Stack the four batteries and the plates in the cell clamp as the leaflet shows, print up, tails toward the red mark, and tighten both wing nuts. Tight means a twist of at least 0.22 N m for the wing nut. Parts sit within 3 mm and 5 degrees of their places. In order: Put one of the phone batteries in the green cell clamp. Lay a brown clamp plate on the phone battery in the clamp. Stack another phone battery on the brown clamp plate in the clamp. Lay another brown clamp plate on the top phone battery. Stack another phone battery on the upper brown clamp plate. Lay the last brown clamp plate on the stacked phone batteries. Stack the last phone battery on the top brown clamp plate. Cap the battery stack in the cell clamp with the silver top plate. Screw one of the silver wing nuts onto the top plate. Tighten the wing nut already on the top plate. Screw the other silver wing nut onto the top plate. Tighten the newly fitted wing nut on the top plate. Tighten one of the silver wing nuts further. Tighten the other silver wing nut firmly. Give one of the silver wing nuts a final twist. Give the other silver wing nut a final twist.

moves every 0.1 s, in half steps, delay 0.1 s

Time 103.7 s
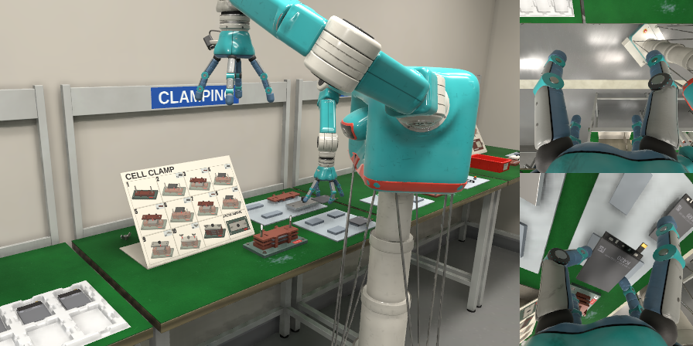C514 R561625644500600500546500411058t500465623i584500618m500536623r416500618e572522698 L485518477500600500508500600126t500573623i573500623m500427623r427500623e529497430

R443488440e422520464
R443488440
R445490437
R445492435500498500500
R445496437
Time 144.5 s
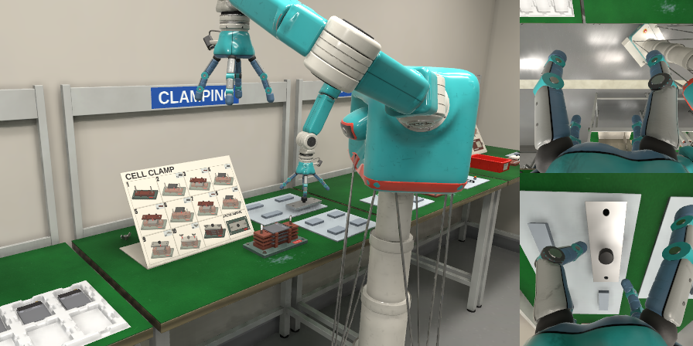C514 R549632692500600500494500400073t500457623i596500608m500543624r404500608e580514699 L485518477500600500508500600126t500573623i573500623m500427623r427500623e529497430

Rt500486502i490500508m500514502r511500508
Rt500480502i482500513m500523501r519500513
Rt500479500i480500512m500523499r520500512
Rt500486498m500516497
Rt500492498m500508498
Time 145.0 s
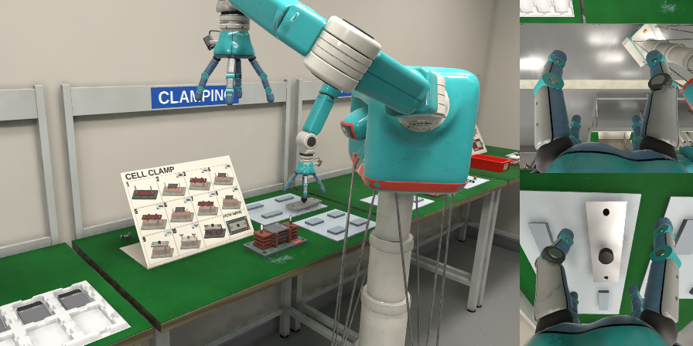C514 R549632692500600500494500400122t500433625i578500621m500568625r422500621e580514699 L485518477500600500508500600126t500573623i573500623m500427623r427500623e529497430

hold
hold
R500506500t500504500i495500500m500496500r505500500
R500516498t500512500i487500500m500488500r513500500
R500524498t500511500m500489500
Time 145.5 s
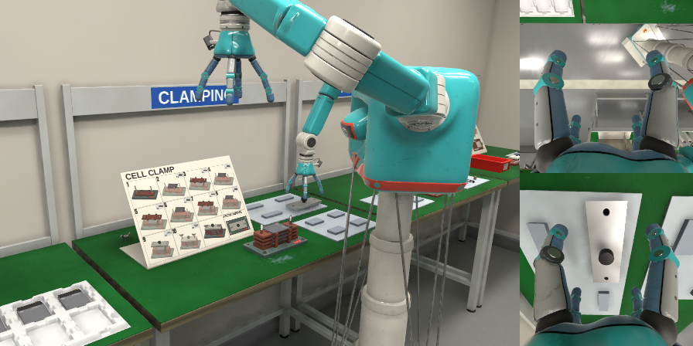C514 R549634692500600500494500400126t500431624i570500624m500570624r430500624e580514699 L485518477500600500508500600126t500573623i573500623m500427623r427500623e529497430

R498530500t500509499i489500499m500490499r511500499
R500528500t500506500i489500500m500490500r511500500
R502518500t500505500i488500500m500489500r512500500
R502508500t500505500i488500500m500489500r512500500
Rt500506500i488500500m500489500r512500500
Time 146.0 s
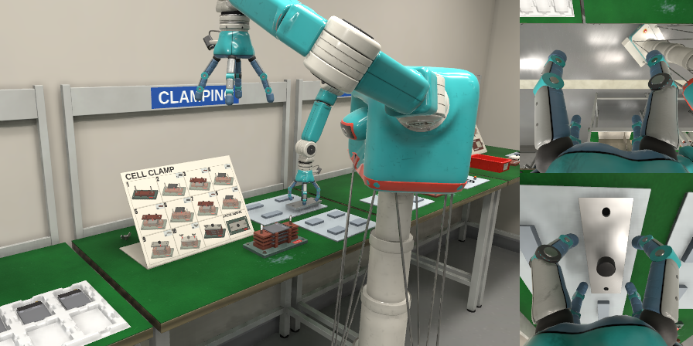C514 R549641691500600500494500400094t500444624i551500623m500552624r449500623e576520699 L485518477500600500508500600126t500573623i573500623m500427623r427500623e529497430

Rt500507500i488500500m500489500r512500500
Rt500508500i488500500m500488500r512500500
Rt500509500i488500500m500488500r512500500
Rt500509500i489500500m500488500r511500500
Rt500511500i495500500m500494500r505500500
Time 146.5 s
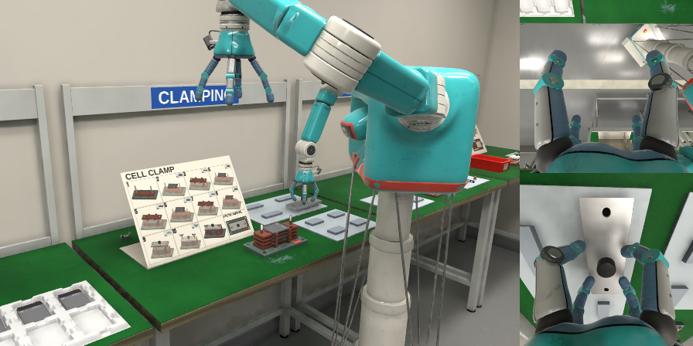C514 R549641692500600500494500400069t500455623i535500623m500537624r465500623e575520699 L485518477500600500508500600126t500573623i573500623m500427623r427500623e529497430

Rt500512500i496500500m500494500r504500500
Rt500507500m500498500
Rt500503499i492500498m500491498r508500498
Rt500504500i499500500m500498500r501500500
Rt500505499i496500499m500495499r504500499
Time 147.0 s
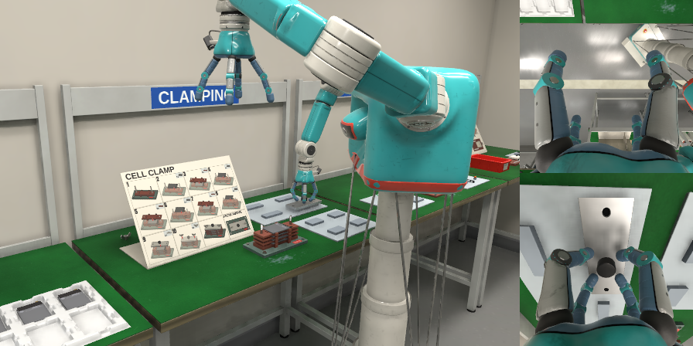C514 R549641692500600500494500400044t500468623i526500622m500526623r474500623e575520699 L485518477500600500508500600126t500573623i573500623m500427623r427500623e529497430

R500494502t500502500i499500501m500499501r501500501
Rt500505500i496500500m500496500r504500500
R502496502m500496500
Rt500505500i496500500m500495500r505500500
Rt500505500i496500500m500495500
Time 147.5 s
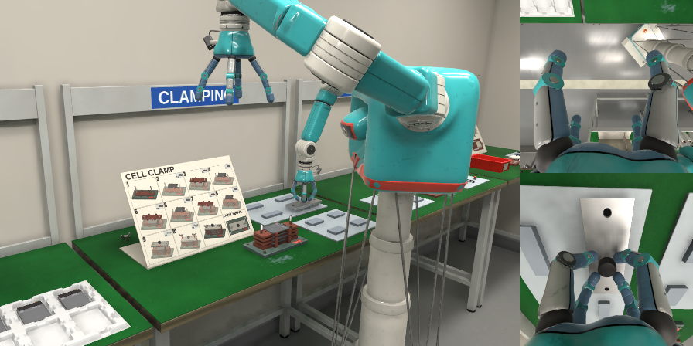C514 R549641692500600500494500400033t500475623i522500623m500522623r478500623e576520699 L485518477500600500508500600126t500573623i573500623m500427623r427500623e529497430

Rt500505500i496500500m500495500r504500500
Rt500505500i495500500m500495500r505500500
Rt500505500i501500500m500495500
Rt500503500i501500500m500500499r505500500
Rt500503499i495500498m500495498r503500499
Rt500508496i485500494m500487494r511500495
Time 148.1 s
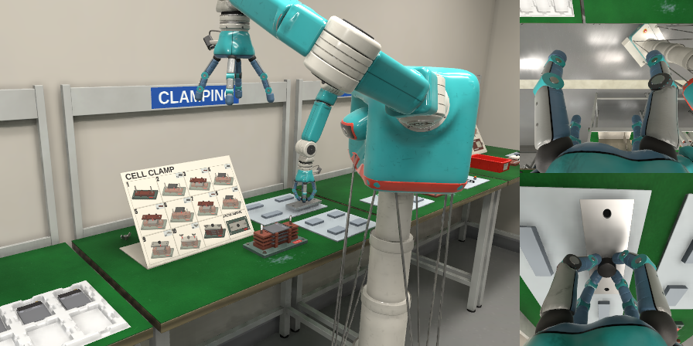C514 R549641692500600500494500400023t500481624i521500623m500518624r484500624e576520699 L485518477500600500508500600126t500573623i573500623m500427623r427500623e529497430

Rt500512494i481500492m500481491r516500491
Ri483500492
hold
Rm500483491
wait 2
R500492500
R502486500
R502474500t500512494i483500492m500482491
R502468500t500511494i484500492m500483491
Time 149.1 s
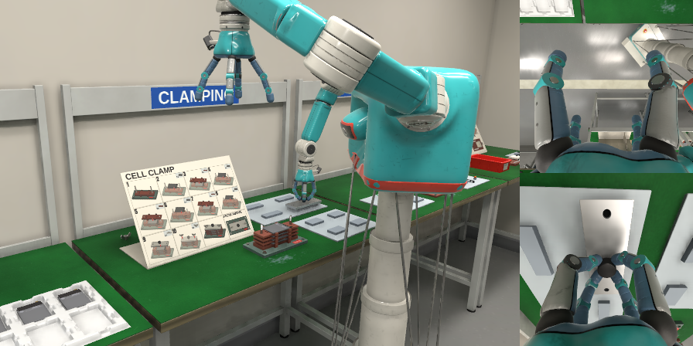C514 R549640692500600500494500400020t500482623i518500623m500516623r485500623e576519699 L485518477500600500508500600126t500573623i573500623m500427623r427500623e529497430

R502474498t500512494i482500491m500481490r517500491
Rt500514492i480500489m500479488r519500489
Rt500515491i478500487m500477486r521500487
Rt500515492i478500488
R502496500
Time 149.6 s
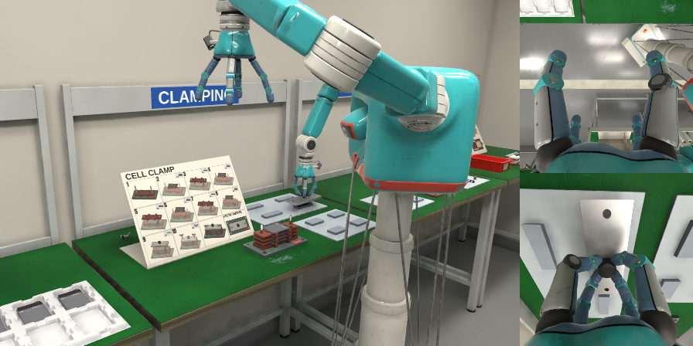C514 R549636692500600500494500400020t500483622i518500623m500516623r485500622e578516699 L485518477500600500508500600126t500573623i573500623m500427623r427500623e529497430

hold
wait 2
R497480490
R491464477
R486450463
R483448450
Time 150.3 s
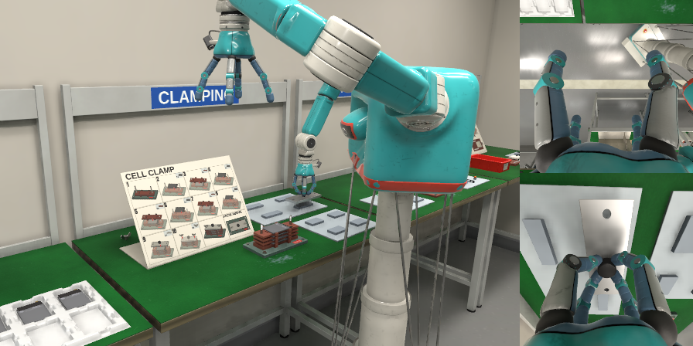C514 R548633690500600500494500400020t500483623i518500623m500516623r485500622e580514699 L485518477500600500508500600126t500573623i573500623m500427623r427500623e529497430

R478456442e491482495
R473468436500502500500
R470476431
R470480427
R468482425
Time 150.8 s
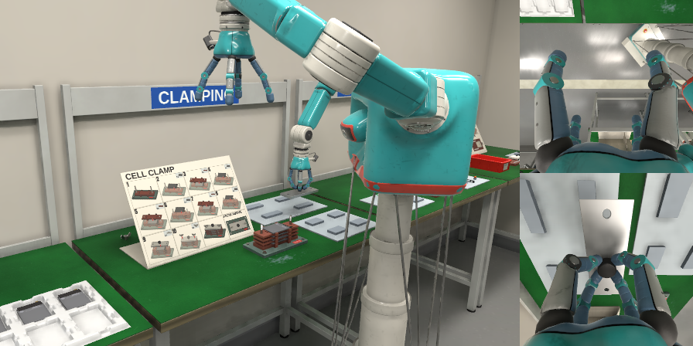C514 R541623673500600500493500400020t500483623i518500623m500516623r485500622e577511698 L485518477500600500508500600126t500573623i573500623m500427623r427500623e529497431

R466482425
R466484423500502500500
R467486421
R467486421
R469486421
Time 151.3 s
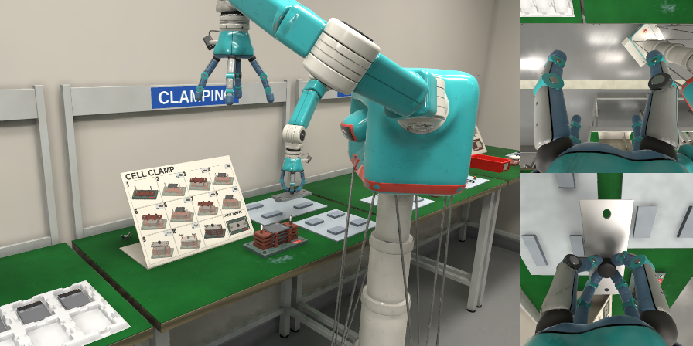C514 R531620652500600500492500400020t500483623i518500623m500516623r485500622e562516694 L485518477500600500508500600126t500573623i573500623m500427623r427500623e529497431

R474488422
R476490424498502500500e442516462
R478494424
R482496424
R485494419m499477487
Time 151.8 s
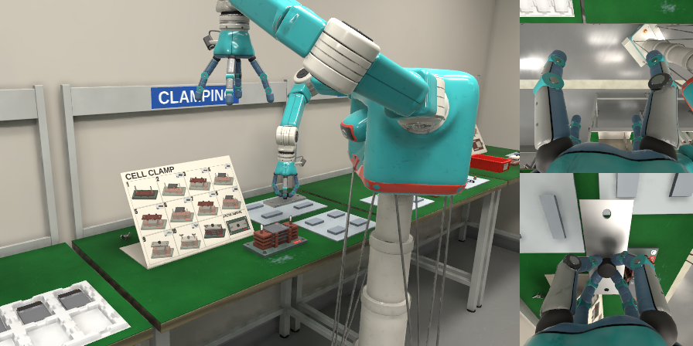C514 R524618631500600500491500400020t500483623i518500623m500516623r485500622e546521684 L485518477500600500508500600126t500573623i573500623m500427623r427500623e529497431

R483494417
R483494419m499477487
R483494419m499477487
R484496423i478501488m499477487e455514436
R487498431i478501488m499477487
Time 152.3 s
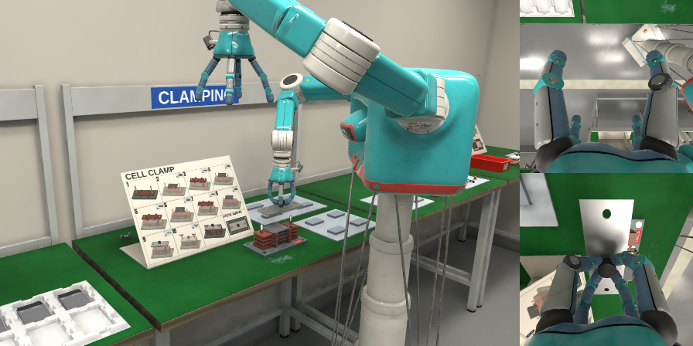C514 R519618609500600500491500400020t500483623i518500623m500516623r485500622e532527669 L485518477500600500508500600126t500573623i573500623m500427623r427500623e529497431

R488506447i478501488m499477487r521501488
R490512465i478501488m499477487r521501488
R494508485i478501488m498477487r521501488
Ri478501488m498477487r521501488
Ri478501488m498477487r521501488
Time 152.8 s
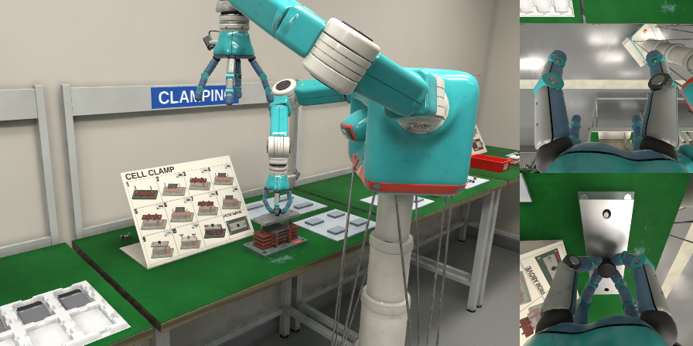C514 R515621596500600500491500400020t500483623i518500623m500516623r485500622e525531658 L485518477500600500508500600126t500573623i573500623m500427623r427500623e529497431

R502494500i478501488m498477487r521501488
Ri478501488m498477487r521501488
Ri478501488m498477487r521501488
Ri478501488m498477487r521501488
Ri478501488m498477486r521501487
Ri478501488m498477486r521501487
R500498498i478501488m498477487r521501488
R500500498i478501488m498477487r521501488
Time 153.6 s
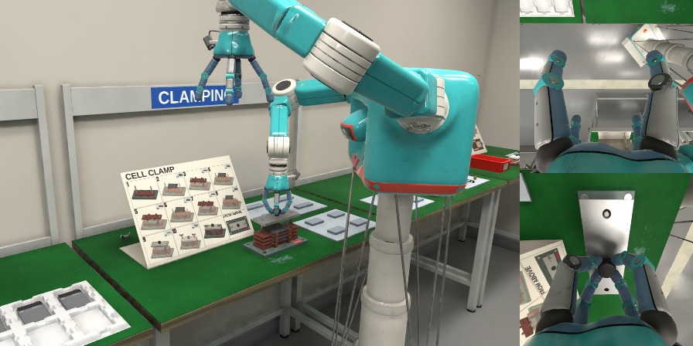C514 R515621596500600499491499400020t500483623i518500623m500516623r485500622e525531658 L485518477500600500508500600126t500573623i573500623m500427623r427500623e529497431

R502502498i478501488m498477487r521501488
R502504498i478501488m498477487r521501488
R502504498i478501488m498477486r521501487
R502504498i478501488m498477486r521501487
R502504500i478501488m498477487r521501488
